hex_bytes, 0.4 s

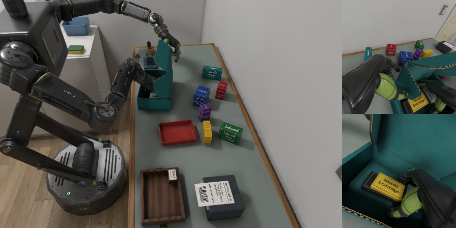R -67 770 886, 5 98 17, 100 -3 -8, 79, tips 15 0 125, 21 94 125, 4 94 126, -12 94 122, -28 95 107. L -1 638 996, -14 67 -73, -98 0 19, 33, tips 15 -13 125, 15 -80 125, 6 -43 74, -10 -41 66, -21 -39 60. Base. Camera 789, 1 72 69, 100 -1 0

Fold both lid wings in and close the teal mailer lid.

8008008008008008003728007F980D8008008008008008008008008008008008008AB782882800800800A5C7F07F47F1800800800800800800800800800800800800800800800
